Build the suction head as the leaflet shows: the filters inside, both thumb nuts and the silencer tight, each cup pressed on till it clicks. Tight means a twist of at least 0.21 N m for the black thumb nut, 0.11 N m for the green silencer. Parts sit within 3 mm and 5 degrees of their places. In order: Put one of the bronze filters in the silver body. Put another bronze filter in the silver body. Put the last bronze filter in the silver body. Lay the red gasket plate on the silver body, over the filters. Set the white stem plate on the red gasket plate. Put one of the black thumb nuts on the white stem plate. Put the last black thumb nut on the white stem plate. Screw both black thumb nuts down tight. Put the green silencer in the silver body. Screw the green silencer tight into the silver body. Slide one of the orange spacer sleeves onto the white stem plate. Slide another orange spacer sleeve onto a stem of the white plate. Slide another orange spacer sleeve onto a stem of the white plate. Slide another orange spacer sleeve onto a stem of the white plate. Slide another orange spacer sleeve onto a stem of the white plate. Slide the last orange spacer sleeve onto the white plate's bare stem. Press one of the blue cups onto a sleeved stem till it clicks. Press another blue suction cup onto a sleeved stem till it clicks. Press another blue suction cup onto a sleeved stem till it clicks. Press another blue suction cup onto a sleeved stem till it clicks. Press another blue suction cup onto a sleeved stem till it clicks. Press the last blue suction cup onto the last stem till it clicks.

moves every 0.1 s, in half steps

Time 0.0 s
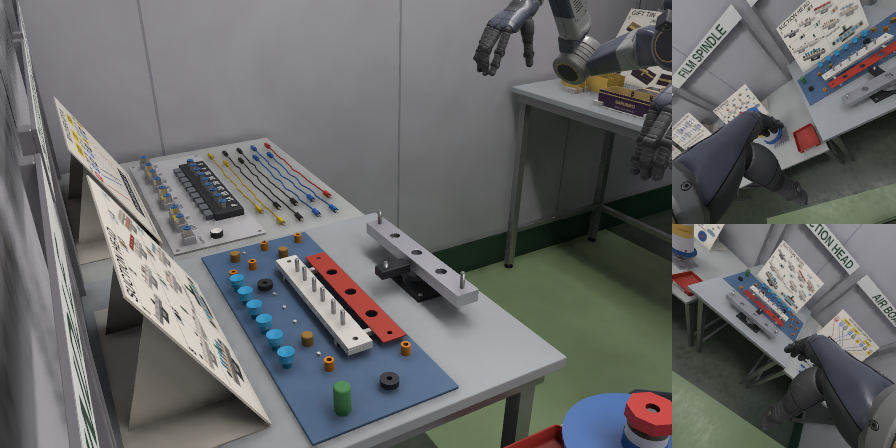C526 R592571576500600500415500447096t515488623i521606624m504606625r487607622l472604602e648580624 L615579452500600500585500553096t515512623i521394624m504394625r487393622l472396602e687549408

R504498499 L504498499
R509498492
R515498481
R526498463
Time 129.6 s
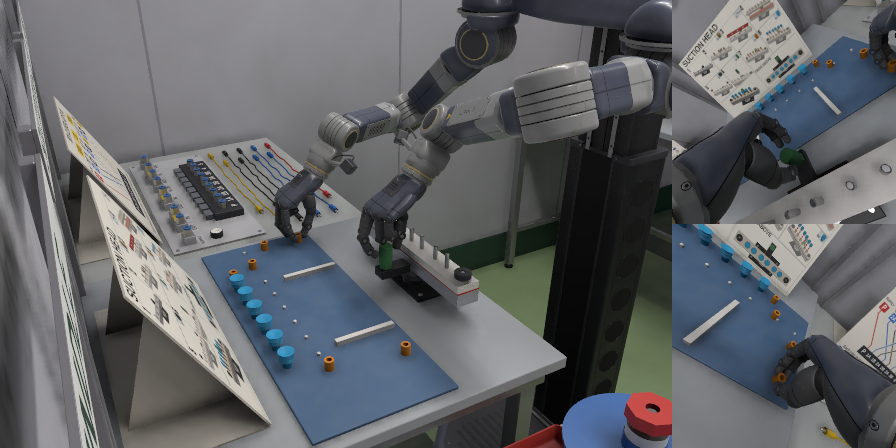C526 R476651544500600500410500457007t515534624i523557625m506555625r490543555l478542551e542610622 L519634495500600500590500543033t515477625i524429626m507429626r490460566l479461560e569553439

Lt500495500i500506500m500506500
Lt500495500i500505500m500506500
Lt500495500i500506500m500506500
Lt500500499i500506500m500506500
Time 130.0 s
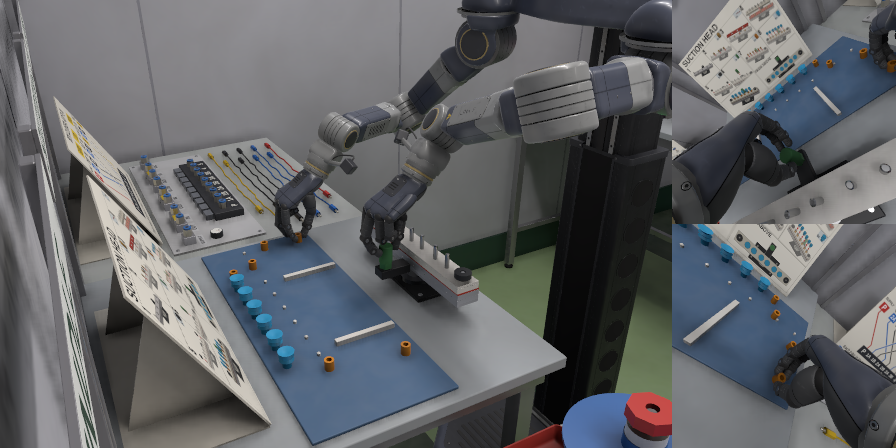C526 R476651544500600500410500457007t515534624i523557625m506555625r490543555l478542551e542610622 L519634495500600500590500543021t515473625i524437626m507437626r490460566l479461560e569553439

Li500506500m500506500
Li500506499m500501499
Li500505500
Lt501488498i499505498m499506497r500500499l500500499
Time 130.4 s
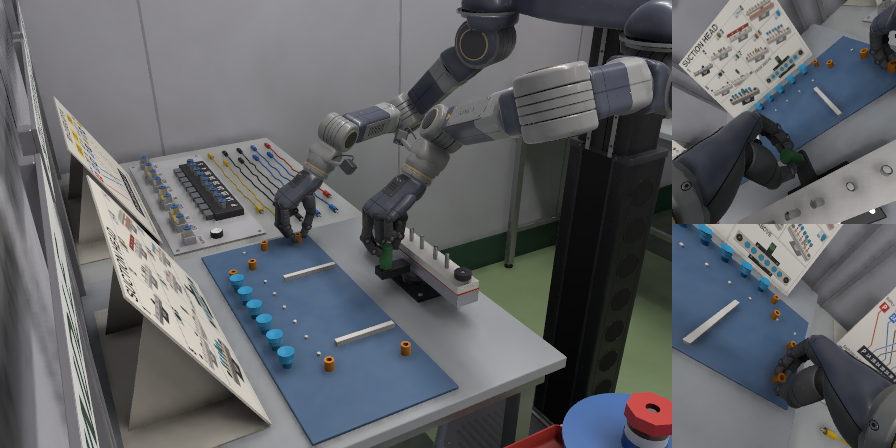C526 R476651544500600500410500457007t515534624i523557625m506555625r490543555l478542551e542610622 L519634495500600500590500543020t515475624i524441626m507438625r490460566l479461560e569553439

Lt502480495i498508497m499511496r500500497l501500497
Lm499510497
L504498499500510502500t502480494i498510496m500510496r500500497l501499497
L502500500500530502500r500500497l501500497e519486481
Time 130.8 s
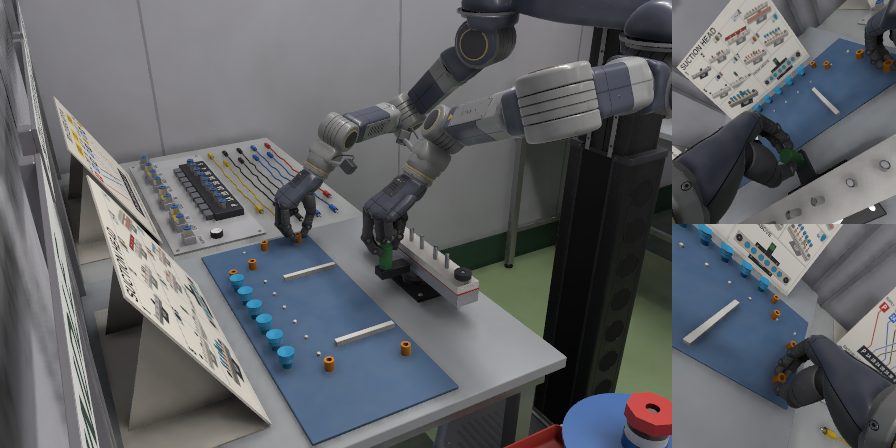C526 R476651544500600500410500457007t515534624i523557625m506555625r490543555l478542551e542610622 L519634495500600500593500537016t515472624i524442625m506440625r490460563l479460556e570553438

L502500500500544500500r500500497
L504498499500548500500i498509497r500500497l500500498
L502498500500550500500e533482470
L502498500500550500500i498510496m499511495r500499497l500500498
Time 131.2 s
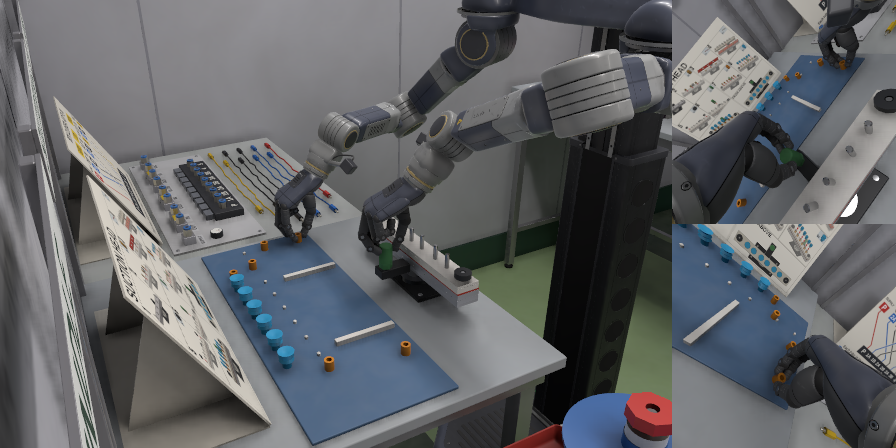C526 R476651544500600500410500457007t515534624i523557625m506555625r490543555l478542551e542610622 L519634495500600499600500501016t516473624i524441626m506440625r490460559l479460554e576549432

L502498500500548500500t501477492i497511495l500499498e526474484
L502500500502548500500t501474491i497513495m499513494
Rt501508498i499496499m500495497 L502498498502536500500t501473490i497513495r499499499e513472496
L502498498500516502500l500499499
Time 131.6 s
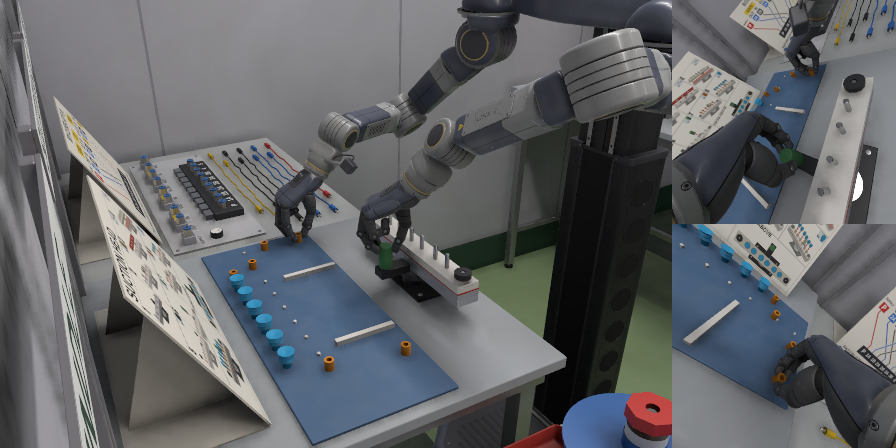C526 R476651544500600500410500457007t515534624i523557625m506555625r490543555l478542551e541610622 L519634496500600500596500471016t517472624i524441625m506441625r490459557l479459552e581543430

L502498498500504502500m500513494r499499499
L502498498
Lt499474491r500498499
Rt500510497m500496498
hold
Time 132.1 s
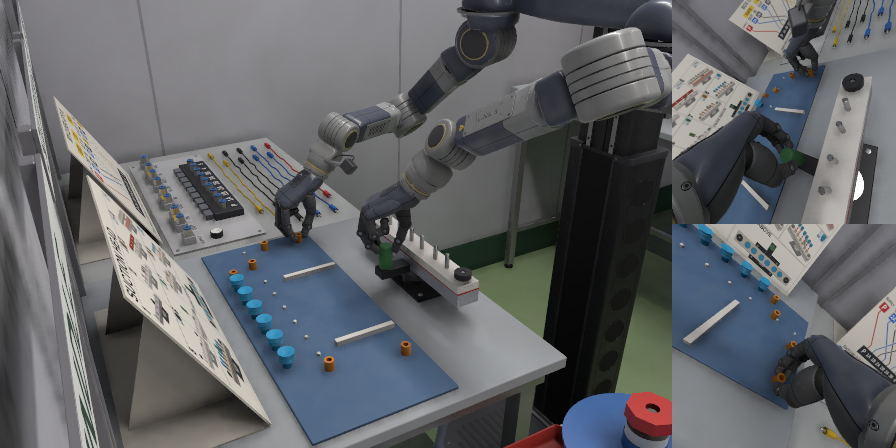C526 R476651544500600500410500457007t515534624i523557625m506555624r490543555l478542551e542609622 L519634496500600500596500471016t517472624i524441625m506441625r490457556l478459551e581543429

Rm500495498 Lt499486496i499507497m499507497
Rt500510497i499495498 Lt501500500i500500501m500501500r500501500
Lt500501500i500498500m500498500
Lt500502500i500497500m500497500
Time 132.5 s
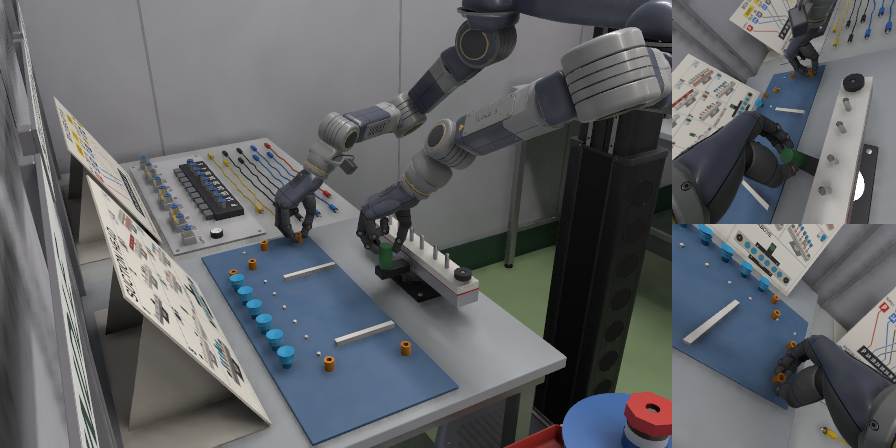C526 R476651544500600500410500457007t515534624i523557625m507555625r490543555l478542551e542609622 L519633495500600500596500471019t518474624i524439626m506440626r490458556l478459551e581543429

Lt499503499i500496499m500496499
Lt499507500i500490500m500490500r500501502l500501501
Lt498506500r500503503l501503503
Lt498502500r500501506l500502505
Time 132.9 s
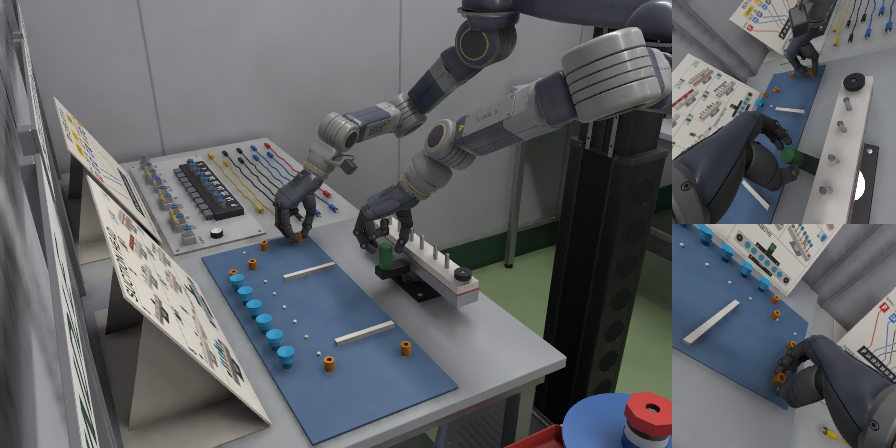C526 R476651544500600500410500457007t515534624i523557625m507555625r490543555l478542551e542609622 L519634495500600500596500471034t517480624i524431626m506431625r490459558l478460552e581543429

Lt498498500
Lr500500503l500500503
Lr500500502
L504500501r500500502l501500502
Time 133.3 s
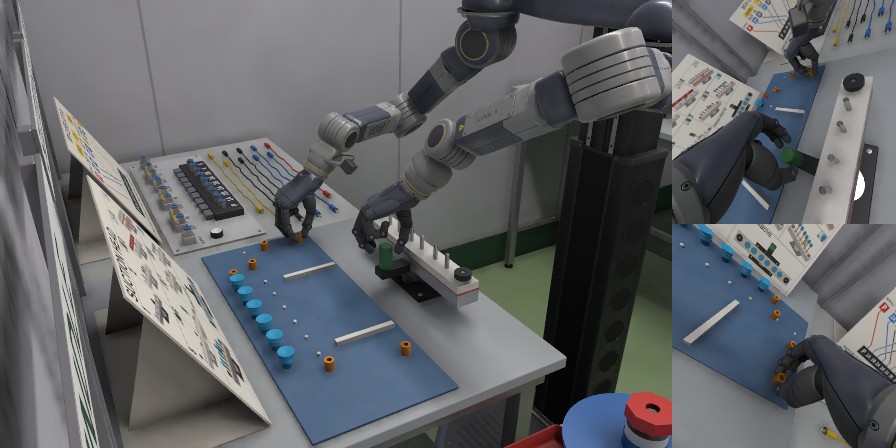C526 R476651544500600500410500457007t515534624i523557625m507555625r490543555l478542551e542609622 L519634495500600500596500471034t515478624i524429626m506429625r490460563l478461557e581543429

L504500501500478498500r500500502
L504500501500440498500r500500502l501500502e475538510
L502500502500412500500r500500502e453546532
L500498502498402502500l500500501
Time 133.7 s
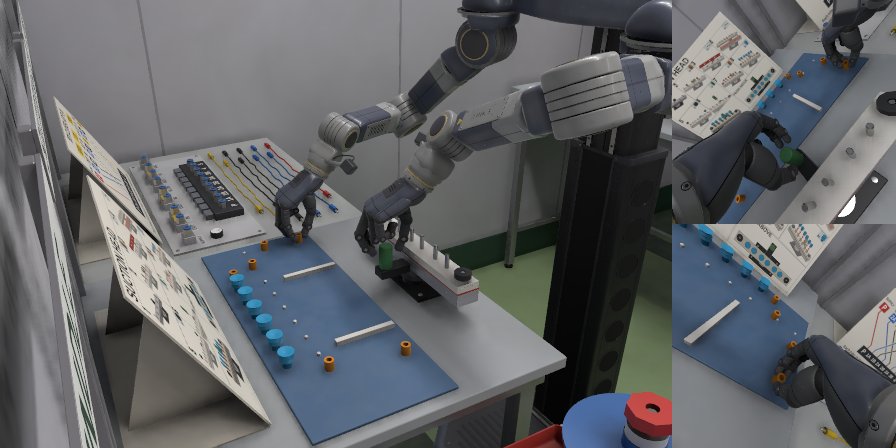C526 R476651544500600500410500457007t515534624i523557625m507555625r490543555l478542551e542610622 L519634495500600500598499519034t515478624i524429626m506429625r490460566l479461559e576550432

L502498502498424502500e449530547
L504500499498464500500
hold
hold
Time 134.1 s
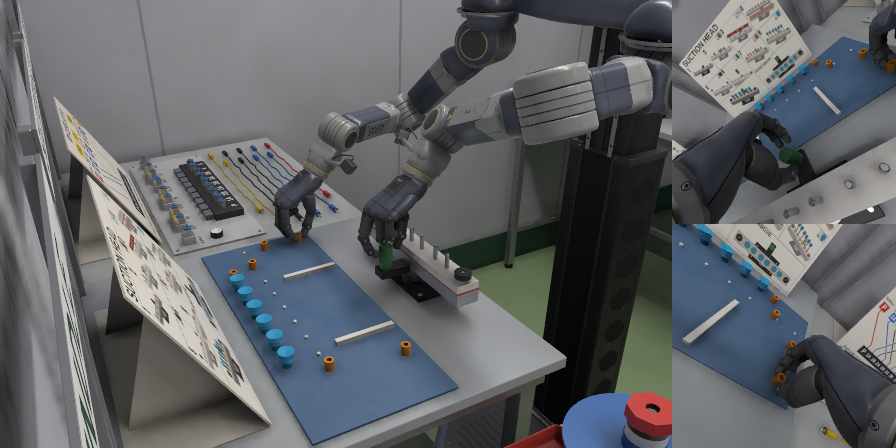C526 R476651544500600500410500457007t515534624i523557625m507555625r490543555l478542551e542609622 L519634495500600500590500543034t515478624i524429626m506429625r490460566l479461559e569554438

L502498500500500500500
Lt500496500i500507500m500505500
hold
Lt500496500i499507499m500505500
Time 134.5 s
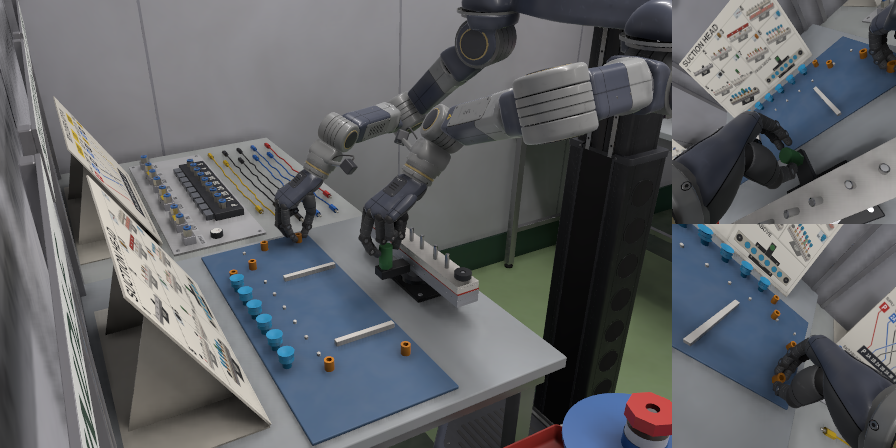C526 R476651544500600500410500457007t515534624i523557625m507555625r490543555l478542551e542609622 L519634496500600500590500543026t515475624i524435626m506433625r490460566l479461559e569554439

Lt500496500i499507499m500505500
Li500506500m500505500
Rt499511497i500496499 Lt500499500m500505500
Lt500502500i500499500m500506500
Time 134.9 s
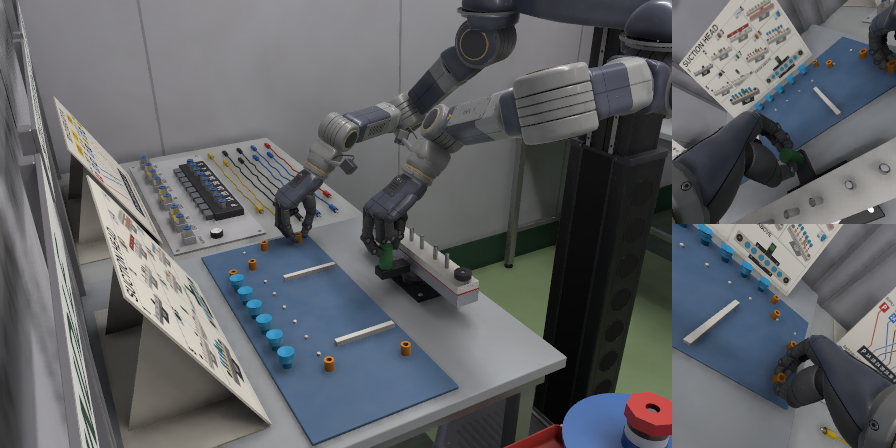C526 R476651544500600500410500457007t515534624i524557625m507555625r490543555l478542551e542609622 L519634495500600500590500543020t515473624i524440626m506438626r490460566l479461559e569553439

Lt500490498i499505498m500504498r500500499
Lt502479494i498509497m499508496r500500497l501500498
Rt500511496i499495498 Lt502478494i498510497
L504498499500512500500i498510497m500510496r500500497l501500497
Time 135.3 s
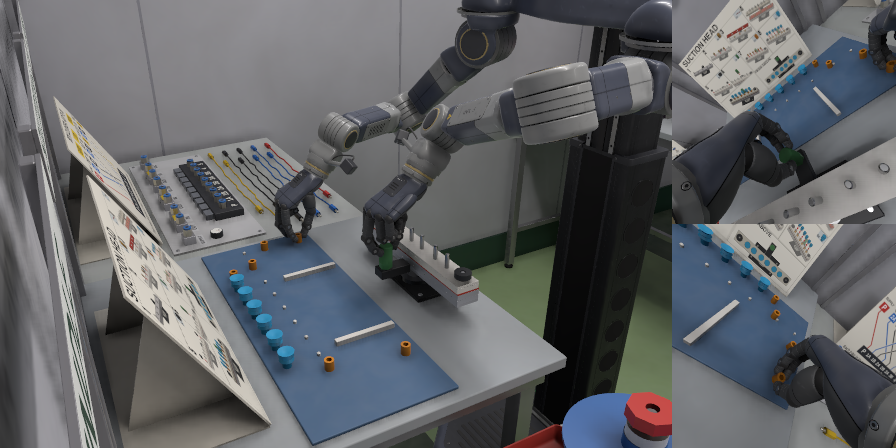C526 R476651544500600500410500457007t515535624i524557625m507555625r490543555l478542551e542609622 L519634496500600500591500542016t515471624i524440625m506438625r490460563l479461558e569553439

Rm499494497 L502500500500536500500r500500497
L502500498500552500500i498511496l501500497e535478466
Rt500512496 L504498499500556500500t500478493i498511496r500500497
L502500500500556500500t499475491i498513495m499511495l500500498
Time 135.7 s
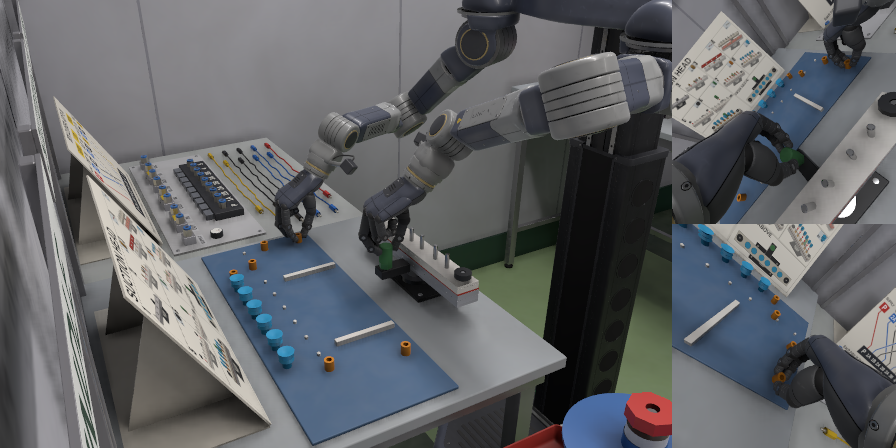C526 R476651544500600500410500457006t515535624i524557625m506555625r490543555l478542551e542610622 L519634495500600499600500506016t519471624i523440626m506440625r490460560l480461554e575550433

Ri498495498m500493497 L502500502502558500500t497473489i498515494m499512494r500499497l500500498e533474476
L502498500502548502500t497472489l500499498
L502498500500532502500t495473489r500499498
L502498500500524500500l500499499
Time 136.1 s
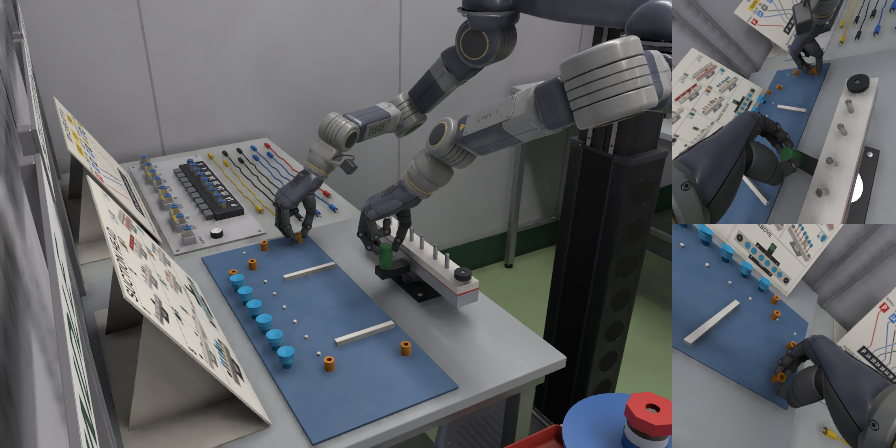C526 R476651544500600500410500457007t515535624i524557625m507555625r490543555l478542551e542609622 L520634495500600499597500475014t521470624i524440625m505440625r491459557l479460552e581545429

L502498500500520500500t493474490r499499499l500499499
L502498500500518500500e501478506
L502498500500520500500
L502500500500518500500t491474490r500499499l500499499
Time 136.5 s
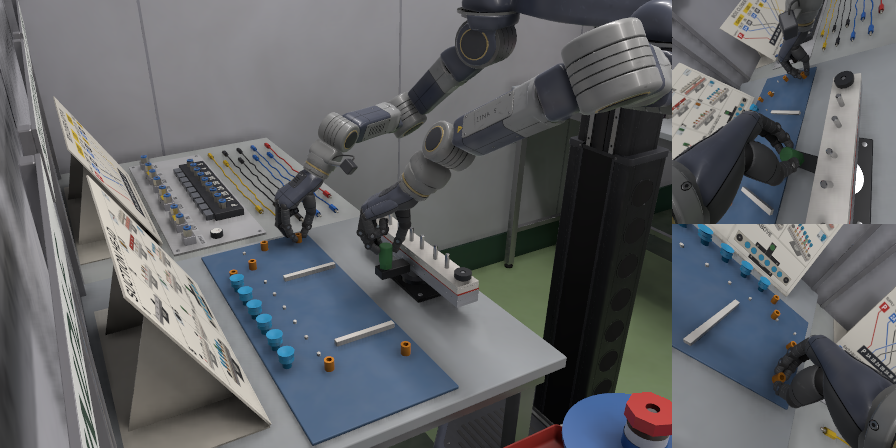C526 R476651544500600500410500457007t515535624i523557625m507555625r490543555l478542551e542610622 L519634495500600499592500461014t521470624i524440625m505440625r490458557l479459551e581541430

L502500500502514500500
L502498500500512500500
L502500500500512500500t490474490r500499499e494480513
L502500500500512500500
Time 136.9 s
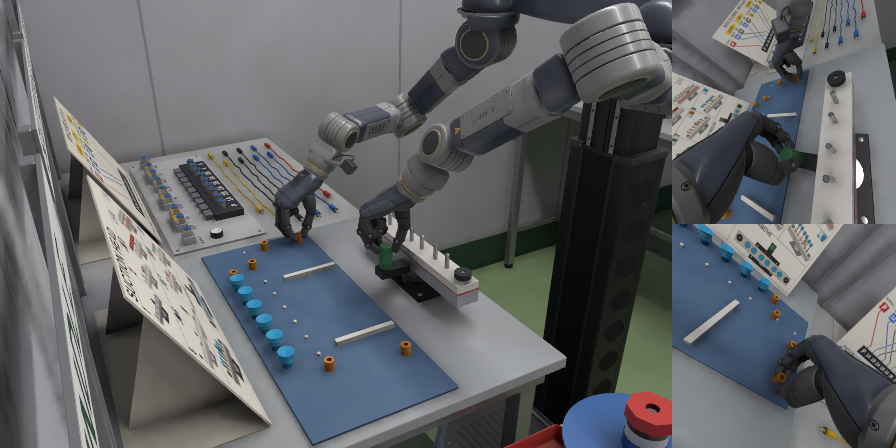C526 R476651544500600500410500457007t515535624i523557625m507555625r490543555l478542551e542610622 L519634496500600500588500453014t521470624i524441625m505440625r490457556l478458551e581537432

L502498500500512502500t488474489
L502498500500512500500
L502498500500512500500
L502498500500512500500t486474489i497514495e499494504
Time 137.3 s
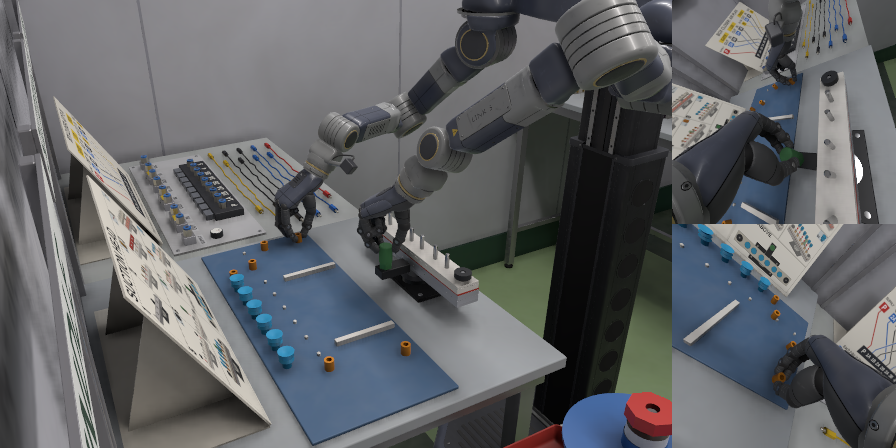C526 R476651544500600500410500457007t515535624i523557625m507555625r490543555l478542551e541610622 L520634496500600500584500446014t522469624i524441625m505440625r490457556l478458551e580534434

L502500500500512500500
L502500500500500500500
hold
hold
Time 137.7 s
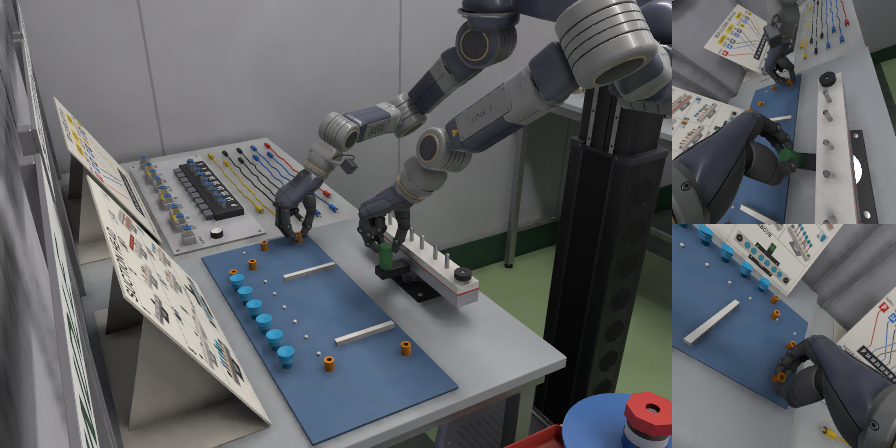C526 R476651544500600500410500457007t515535624i523557625m507555625r490543555l478542551e541610622 L520634496501600500584500446013t520469624i524442625m505440625r490457556l478458551e580533434

L501500496t487474489i498511496
hold
L502500500500500500500
hold
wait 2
